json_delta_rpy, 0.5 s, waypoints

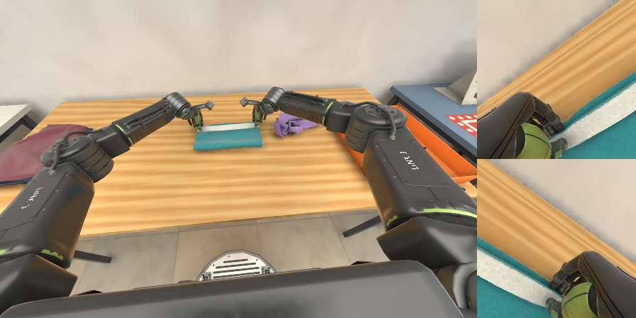R 695 -143 33, 4 9 -100, 100 -1 4, 11, tips 15 36 123, 21 62 125, 4 63 125, -12 63 122, -28 65 109. L 691 121 31, 3 -8 -100, -100 1 -3, 9, tips 16 -37 123, 21 -60 125, 4 -61 125, -13 -60 122, -28 -61 109. Base. Head -5 52. Camera 100 -7 528, 61 -5 -79, -9 -100 0

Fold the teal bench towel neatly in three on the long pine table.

{"right": {"position": {"x": 0.0, "y": 1.4, "z": 4.1}, "rotation": {"roll": -0.1, "pitch": -1.3, "yaw": 0.0}, "grip": 0.37, "thumb": {"thumb_x": -0.7, "thumb_y": -15.6, "thumb_z": 1.2}, "index": {"index_x": 0.2, "index_y": 11.4, "index_z": 0.1}, "middle": {"middle_x": 0.0, "middle_y": 10.0, "middle_z": 0.2}, "ring": {"ring_x": 0.0, "ring_y": 10.8, "ring_z": 0.0}, "little": {"little_x": 0.0, "little_y": 11.3, "little_z": 0.0}}, "left": {"position": {"x": 0.1, "y": -0.3, "z": 3.7}, "rotation": {"roll": -0.1, "pitch": -1.4, "yaw": 0.0}, "grip": 0.37, "thumb": {"thumb_x": -1.1, "thumb_y": 18.2, "thumb_z": 1.2}, "index": {"index_x": -0.1, "index_y": -11.0, "index_z": 0.4}, "middle": {"middle_x": 0.0, "middle_y": -10.7, "middle_z": 0.1}, "ring": {"ring_x": 0.0, "ring_y": -11.7, "ring_z": 0.0}, "little": {"little_x": -0.2, "little_y": -13.0, "little_z": 0.0}}, "base": {"forward": 0.1, "left": 0.0, "turn_left": 0.0}}
